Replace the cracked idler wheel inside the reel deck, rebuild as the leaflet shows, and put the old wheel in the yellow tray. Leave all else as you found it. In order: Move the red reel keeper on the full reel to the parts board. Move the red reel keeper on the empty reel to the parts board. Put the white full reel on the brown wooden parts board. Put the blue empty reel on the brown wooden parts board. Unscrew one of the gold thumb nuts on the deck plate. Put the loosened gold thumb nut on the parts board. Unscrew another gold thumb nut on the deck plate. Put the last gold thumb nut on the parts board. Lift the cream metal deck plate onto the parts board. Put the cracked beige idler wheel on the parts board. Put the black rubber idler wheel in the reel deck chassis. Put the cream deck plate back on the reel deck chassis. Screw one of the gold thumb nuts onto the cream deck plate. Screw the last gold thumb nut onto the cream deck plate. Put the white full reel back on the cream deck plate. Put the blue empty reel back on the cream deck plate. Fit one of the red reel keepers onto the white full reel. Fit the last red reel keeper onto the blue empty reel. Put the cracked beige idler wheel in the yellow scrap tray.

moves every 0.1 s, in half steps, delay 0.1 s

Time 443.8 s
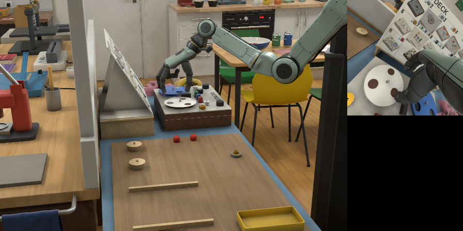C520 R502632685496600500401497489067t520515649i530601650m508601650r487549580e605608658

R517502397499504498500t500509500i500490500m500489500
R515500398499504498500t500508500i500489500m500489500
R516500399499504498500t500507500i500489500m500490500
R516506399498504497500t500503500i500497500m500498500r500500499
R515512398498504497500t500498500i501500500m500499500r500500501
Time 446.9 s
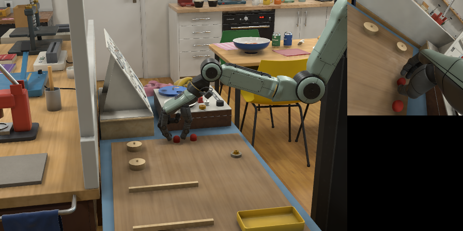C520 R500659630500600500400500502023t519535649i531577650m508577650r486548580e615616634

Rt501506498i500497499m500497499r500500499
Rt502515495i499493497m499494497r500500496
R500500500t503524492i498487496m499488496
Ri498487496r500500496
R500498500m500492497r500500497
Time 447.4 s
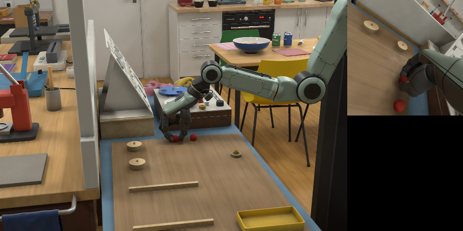C520 R500659630500600500400500502013t520541647i531575649m508572649r486549576e615617634

R500486500t502520493i498487496r500500497
R503472498r500501497
R516456488r500501497
R530446477
R546442478500502500500t502518494i498489497m500494497r500501497
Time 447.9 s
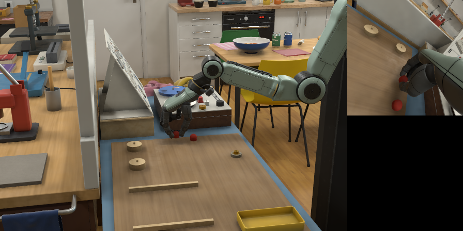C520 R503652628500600500400500502013t519541647i531574650m508572649r486550571e617617633

R554448489t503520493i497487496m500492497r500501497
R533454530499502498500
R505462572r500501498
R490466593500502497500
R488468597
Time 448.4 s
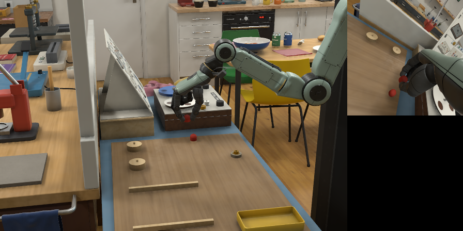C520 R510638636499600500400499504013t519541648i531574650m508572649r486551567e618617637

R488474597
R490482596500502500500
R490490596
R490496598502502499500
R488498597502502499500
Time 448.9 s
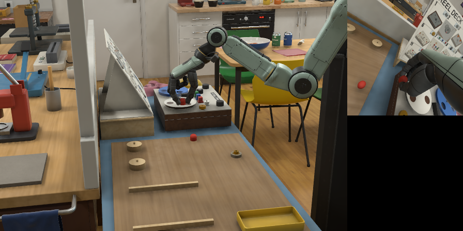C520 R507633660500600500400500505013t519541648i531574650m508572649r486551567e612614645

R488500587
R494506565501502502500
R497508542
R497506520
Rt501513496i498490497m500496498r500501500
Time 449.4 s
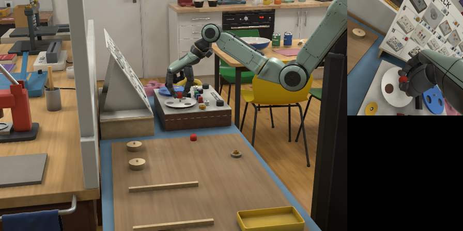C520 R504635682500600500400500507013t519541648i531574650m508572649r486551567e608611654

hold
hold
hold
Rt502513496i499490497
R502500499
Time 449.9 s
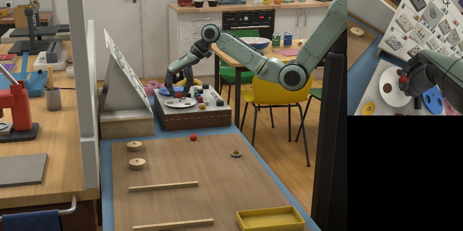C520 R504635682500600500400500507013t519541648i531574650m508572649r486552567e608611654

hold
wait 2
R502500499
R504504499
R506510498
R506510498
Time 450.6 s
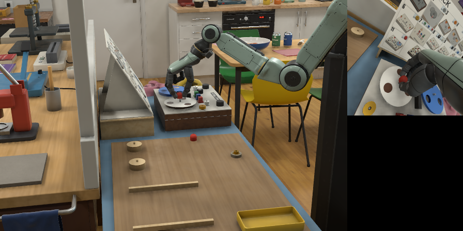C520 R505635682500600500400500507013t519541648i531574650m508572649r486552567e609611653

R504510499
R503510500
R503514500t502515495i497489496m500494497
R502516499t503517495i497488496m500493497
R503516498t504520493i497486495m500491496
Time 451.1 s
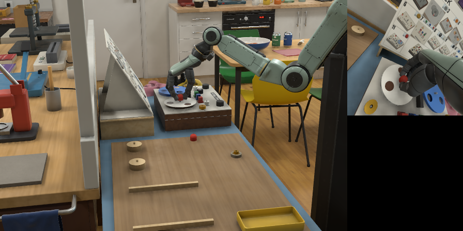C520 R506638682499600500400499507013t518541647i531574650m508573649r486552567e610612653

hold
R503504498499500498500
hold
hold
R502508496
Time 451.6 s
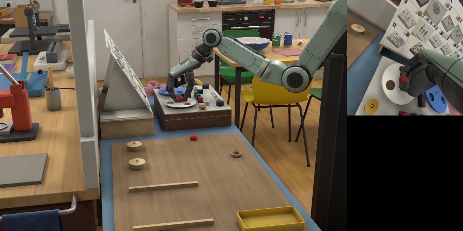C520 R505639682500600500400500507013t519542647i531574650m508573649r486552567e610612653

R502512496
R503514498
hold
hold
R502504496
R502496496t503514496i498490497m500493498
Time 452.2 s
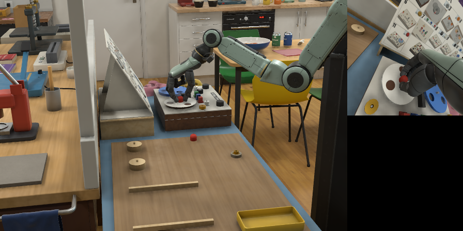C520 R506639682500600500400500507013t519542647i531574650m508573649r486552567e610612653

R502494496t501505499i499496499m500498499
Rt500499500i500500499m500500499
Ri500500499m500501500
Rt500499500i500500499
Rm500501500
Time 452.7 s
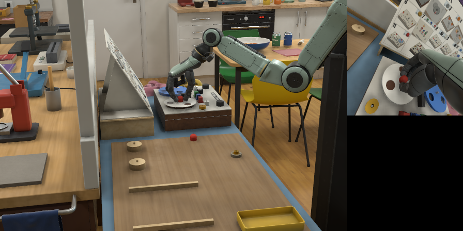C520 R506638682500600500400500507017t518540648i531576649m508575649r486552567e610612653

Rt501497499i500502500m500502499
Rt501492500i499507501m500507500r500498504
Rt501490501i499509501m500509500r500498506
Ri500505500r500499506
Rm500502501r500499507
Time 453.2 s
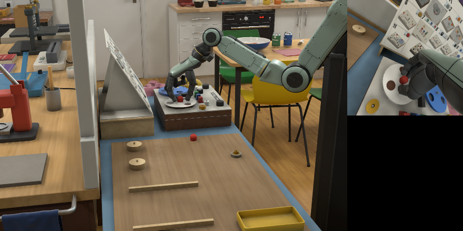C520 R506638681500600500400500507035t519530648i530584650m508584649r486550573e610612653

Rr500499506
Rr500498505
hold
hold
R498494501
R498488501t500502500m500498499
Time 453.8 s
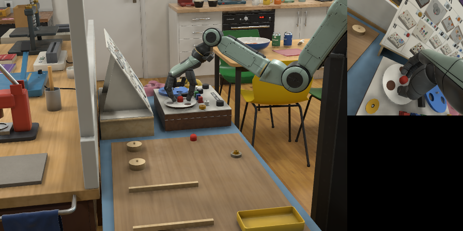C520 R506638681500600500400500507036t519529649i531584649m508584650r486548579e610612653

Rt500505500i500496500m500494499
R500500500t500508500i500493500m500491500
Rt500510500i500490500m500490500
Rt500509500i500489500m500496500
Rt500503500i500496500m500501500
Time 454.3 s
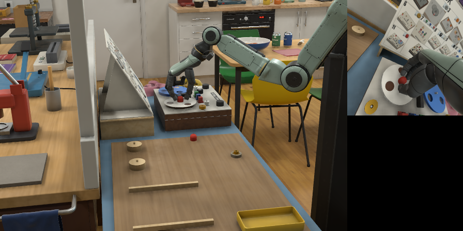C520 R505637682500600500400500507018t519538649i531575650m508575650r486548579e609612653

Rt501504499m500497499
Rt502514495i498495498m500491497r500501497
R502506499t503522492i498489496m499487495r500500496
R500510500t502521492
R502512499t502522492i498488496m499487495r500500497
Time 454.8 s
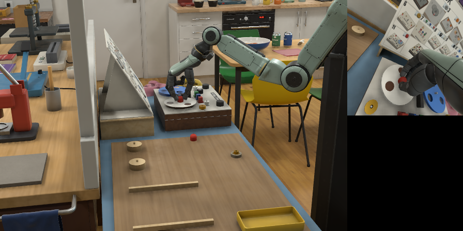C520 R505637682500600500400500507013t520542648i531574650m508573649r486548576e609612653

R502516499t503525490i498487495m500486494r500500497
R502518499t503528488i497485494m500485493r500500497
Rt504530487i497485494m500485493r500501497
Rr500501497
Rr500501497
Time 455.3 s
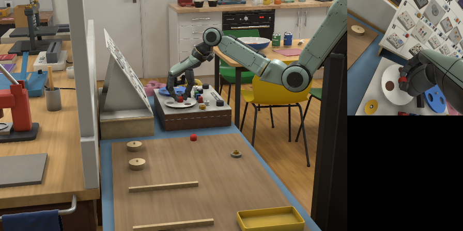C520 R505638682499600500400499507012t520542647i531573649m508573649r486549572e610612653

hold
R502510499r500501498
R502502499t503528489i498485495
R500498497t501514496i499493498m500493497
Rt500499500i499500500m500499500r500499501
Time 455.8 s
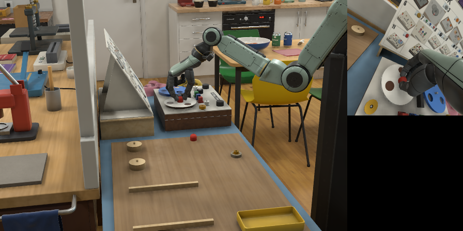C520 R505637682500600500400500507012t520542648i531573649m508573649r486550568e609612653

Ri499501500m500501500
R502500499
Rt500500499i500500499m500500499
Rt500499500i500501500m500501500
Rt500494500i500505500m500505500r500500501
Rt500488501i500510500m500509500r500499505
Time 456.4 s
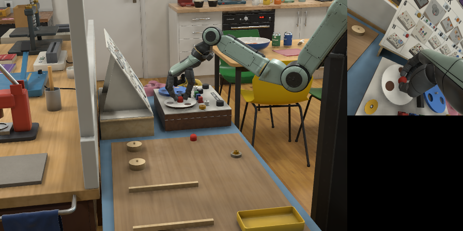C520 R505637682500600500400500507018t519539648i531576649m508576650r486549569e609612653

Rt500490501i500509500m500509500r500499507
Ri500504500m500504500r500499507
Ri500499500r500500505
hold
Rr500500502
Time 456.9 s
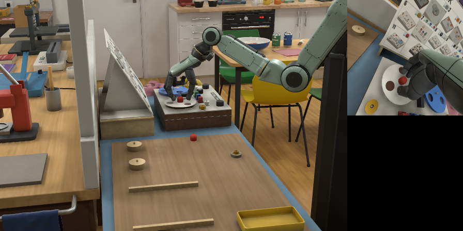C520 R505637682500600500400500507037t519528649i531584649m508584650r486548579e609612653

Rr500500501
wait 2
R500480500
R501462494
R505462471
R512474443
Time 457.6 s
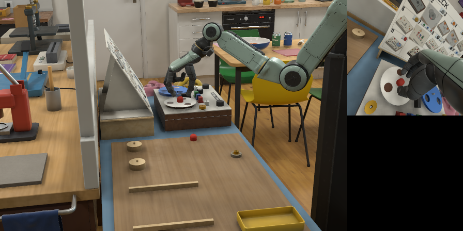C520 R506631679500600500400500507037t519528649i531584649m508584650r486548579e608611653

R517486419
R520496404
R519506400500502500500
R519516403
R518532408
